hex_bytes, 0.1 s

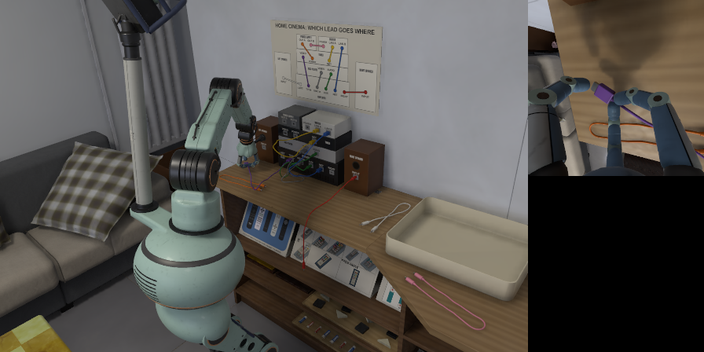R -141 888 1858, -7 95 30, 21 31 -93, 27, tips 0 -49 142, 8 1 136, -8 1 136. Base. Camera 923, -3 45 89, 100 7 0

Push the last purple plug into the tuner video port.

8007E87B9800800800EA5800800800800800800800800800800800800
